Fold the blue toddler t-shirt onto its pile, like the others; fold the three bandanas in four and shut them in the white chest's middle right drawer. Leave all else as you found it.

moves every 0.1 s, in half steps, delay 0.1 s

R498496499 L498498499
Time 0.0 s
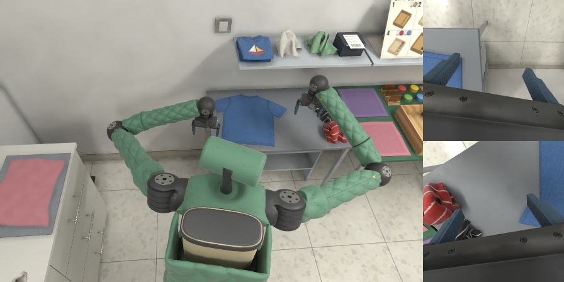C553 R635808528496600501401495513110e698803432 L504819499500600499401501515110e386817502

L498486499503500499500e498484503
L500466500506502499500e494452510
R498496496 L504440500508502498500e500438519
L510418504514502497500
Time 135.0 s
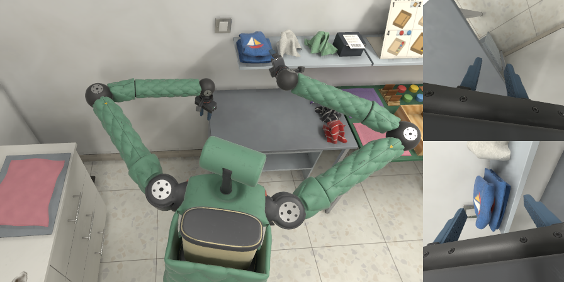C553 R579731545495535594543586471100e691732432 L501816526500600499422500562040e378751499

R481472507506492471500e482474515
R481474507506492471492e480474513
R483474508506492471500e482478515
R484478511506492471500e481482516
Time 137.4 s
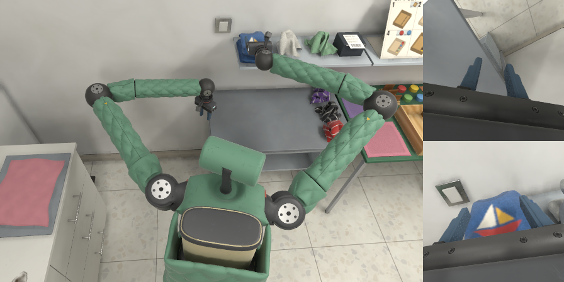C553 R558725581497514599600498503087e666712453 L501817527500600499422500563040e378751499

hold
hold
hold
hold
R503498499
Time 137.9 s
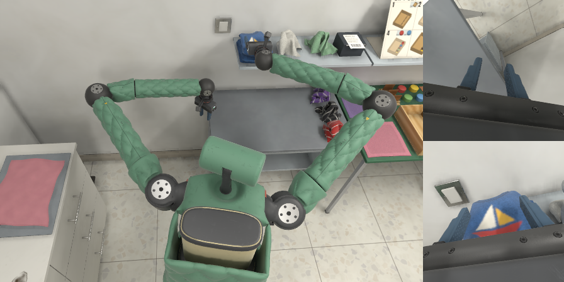C553 R558725582497514599600498504087e666712453 L501816526500600499422500562040e377751499

hold
hold
hold
R502500497
R502504497
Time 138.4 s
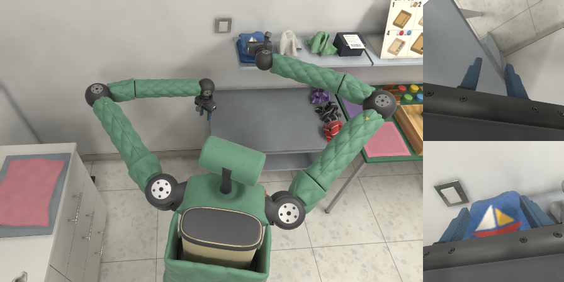C553 R558725582497514599600498504087e666712453 L501816526500600499422500562040e378751499

R501508498
R501508498
R501508498
R502508497
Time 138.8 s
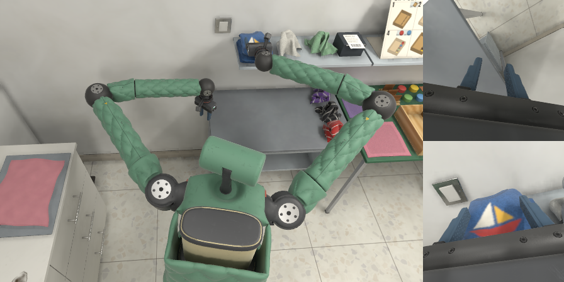C553 R559727582497514599600498504087e666714454 L501816527500600499422500562040e378751499

R502508497
R500508496500500500497
R499508497500500500509e495508511
R501508498e495508511
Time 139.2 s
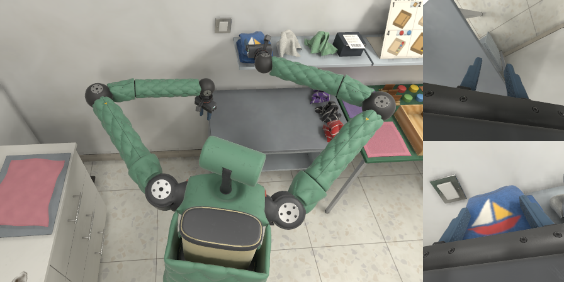C553 R559729582497514599600498504087e667715454 L501816526500600499422500563040e378751499

R501508498e495510511
R501508498e497512512
R502508497e497512512
R502508497e497512512
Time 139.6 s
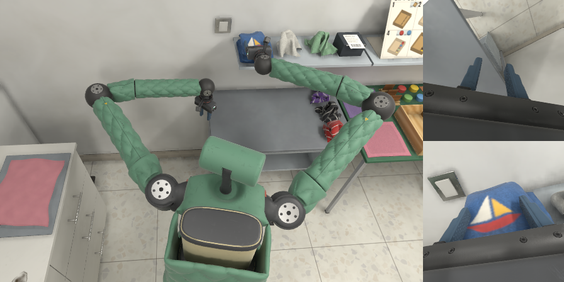C553 R559732582497514599600498504086e667716455 L501816526500600499422500562040e378751499

R502510497e497512512
R501510498
R501510498
R501510498
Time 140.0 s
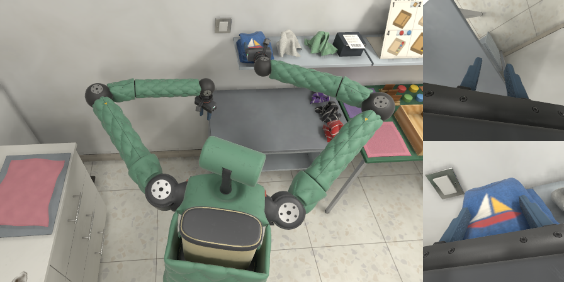C553 R559734582497514599600498504086e667717455 L501816526500600499422500562040e378751499

R501496498
hold
hold
hold
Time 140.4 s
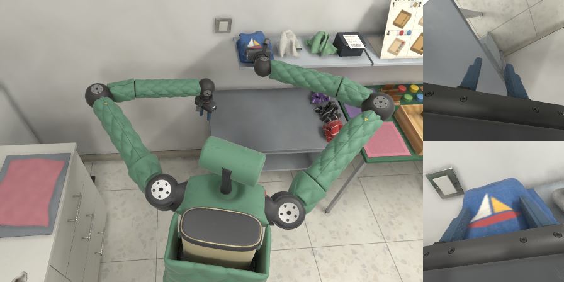C553 R559734582497514599600498504086e667717455 L501817527500600499422500562040e378751499

hold
hold
R502482497
R501464494500500500504
R502454489499500497500e490478494
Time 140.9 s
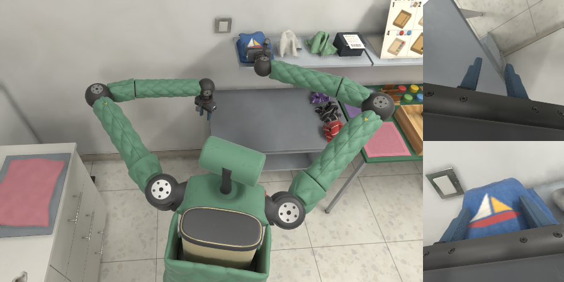C553 R559733582497514599600497504086e667717455 L501817527500600499422500563040e378751499

R503452483499500494500e491472488
R509458463497498486500e500470474
R512472442496496479504e510470461
R516480428496496476500e515472453
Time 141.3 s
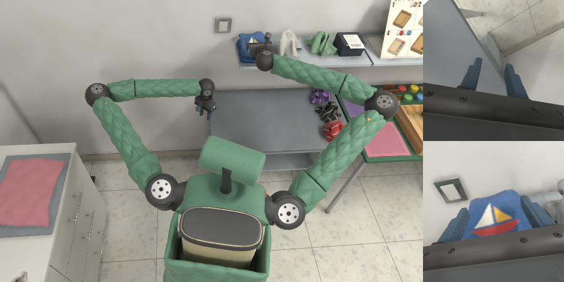C553 R559724578497516599600492504090e667710450 L501816527500600499422500563040e378751499

R518486424494496475500e518478452
R519492434495496474500e518482455
R519494446496494472503e512484461
R517498457496494472500e509486466
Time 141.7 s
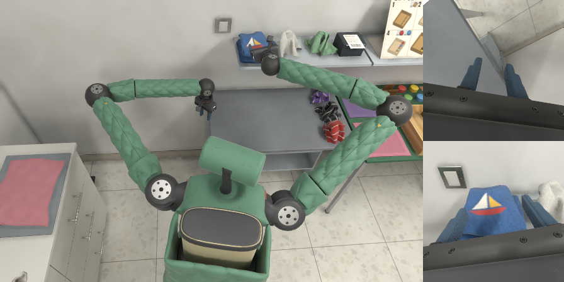C553 R563721563497519598596474508094e671704437 L501816526500600499422500562040e377751499

R514500462496492472500e509488470
R515504465497492470500e508488472
R516506463497492470500e508490472
R517506466499492471500e507492474
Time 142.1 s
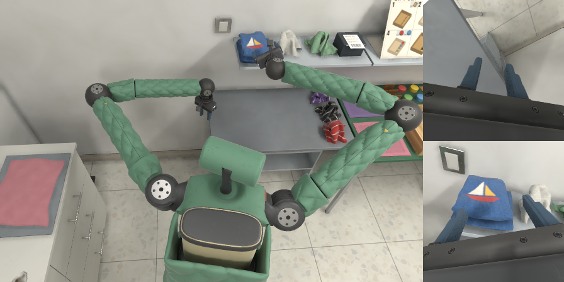C553 R566722555496522597588454514097e674701428 L501816527500600499422500562040e378751499

R514508469497492470505
R516512474497492470500
R515512476497492470503
R517518480497492470500e510510495
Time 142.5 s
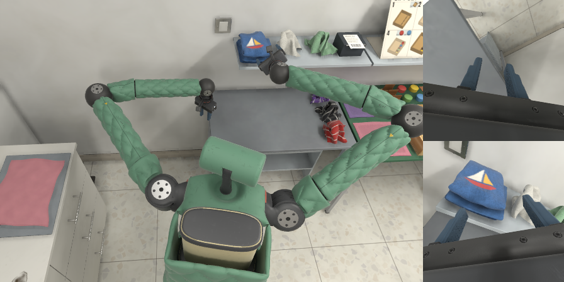C553 R569725549495524597574436520097e676699421 L501816526500600499422500562040e378751499

R515518483499492471500e515522507
R514518490499494476500e512520512
R509514494499496483500e504510509
R505506496e499504506
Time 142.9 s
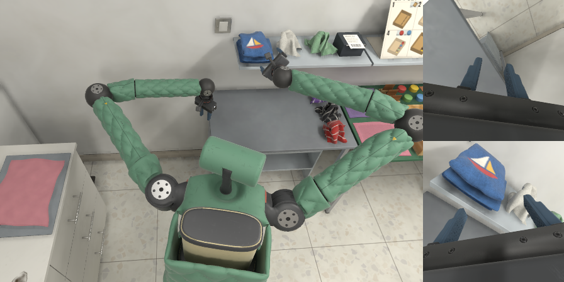C553 R573729546495527596558422525100e679701419 L501816527500600499422500562040e378751499

R500500496499500497500
hold
hold
R509504496498498496503
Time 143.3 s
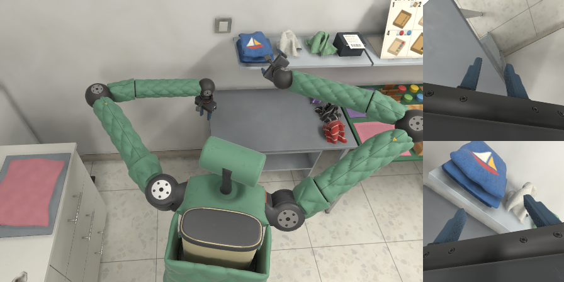C553 R573731545496528596554420525100e679701418 L501816526500600499422500563040e378751499

R520510494495494490496
R534518490492490483500e531538496
R545526488489486479500e537550493
R552532488486486477500
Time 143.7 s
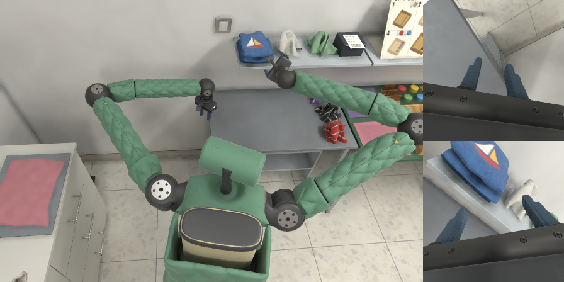C553 R577733544494532595547417531096e683705416 L501816526500600499422500563040e378751499

R551532487487486475495e528534482
R546530486487486475500e526534485
R545530488487486475500e525536490
R545532488487486475500e522534490
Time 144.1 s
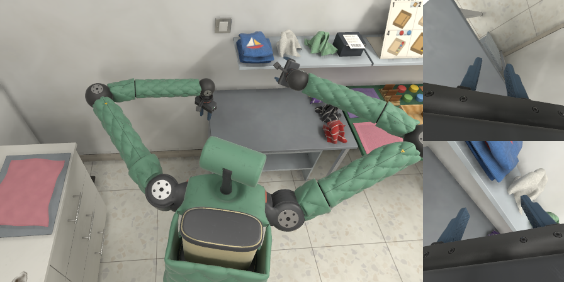C553 R588741542491542590528414543091e690713410 L501816526500600499422500562040e378751499

R546534486487486475495e520536494
R546534486487486475500e519534493
R546534486487486475500
R546534486485486474500
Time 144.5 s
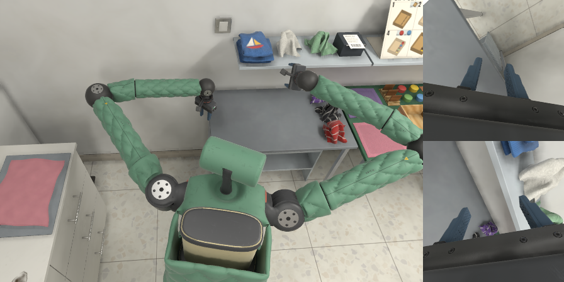C553 R599749539490553584507416553086e696721405 L501816526500600499422500562040e378751499

R543532487486486477495e517540503
R543534487487486475500e517542506
R548538487487486475497e512528500
R544534485485484479500
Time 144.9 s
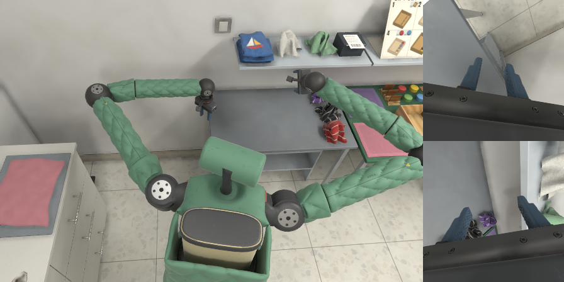C553 R609758536491563577486422561081e700729403 L501816526500600499422500562040e378751499

R543536484484482483496
R542538486484480483500
R541540487483478485496
R539540486483478485500
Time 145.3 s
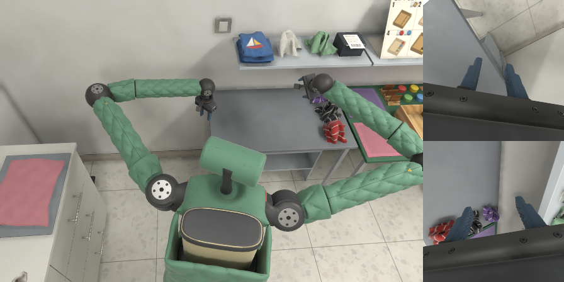C553 R619766533491572569467433566074e703735399 L501816526500600499422500562040e378751499

R538540484485478486497e505514496
R539542482482478487500e507520500
R539542482482478487496e509536508
R540544485483478485500e508534510
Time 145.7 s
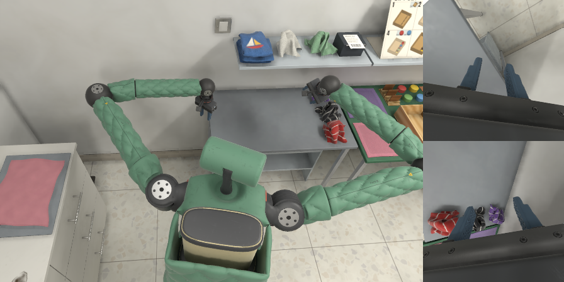C553 R629776530488581557449446567067e705740396 L501816526500600499422500562040e378751499

R540544485483478485496e505520508
R538540484483478485500e502510508
R540542485482478487497e501508510
R542538486484478488500e499504509
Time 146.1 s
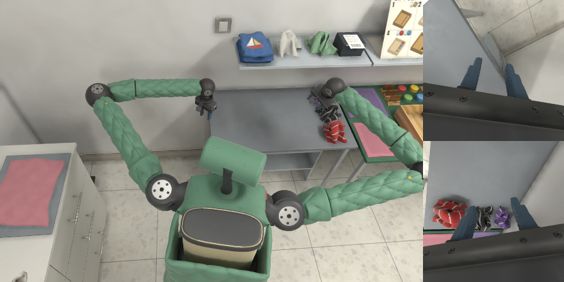C553 R638786527488589544433460562059e707746396 L502816526500600499422500563040e378751499

R542536486483478485496e500506512
R542534486483478485500e499504513
R542532486483478485500e499510516
R543528487487476487500
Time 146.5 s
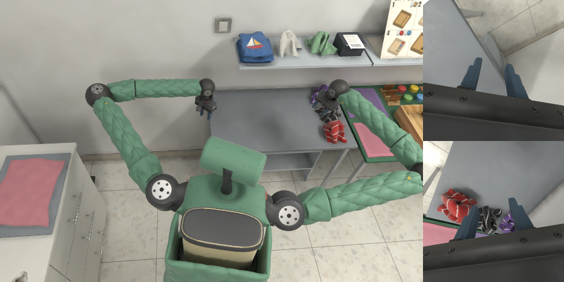C553 R648795524491595531420475554052e707748396 L502816526500600499422500562040e377751499

R542524488489476491500
R542522488491474492500
R543520491494472491503
R545520492495470492500
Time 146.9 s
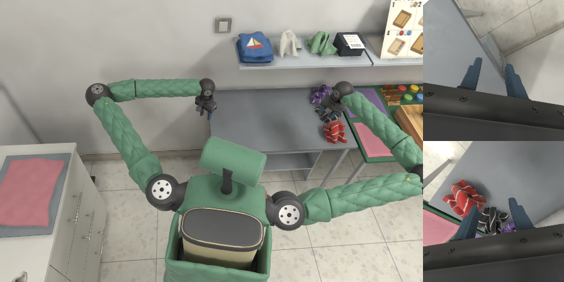C553 R657801521493598521409485539052e708752395 L502816526500600499422500563040e377751499

R543516491494470494500
R536510492496476495495
R523506493498484496500e502518508
R512502496e501512510
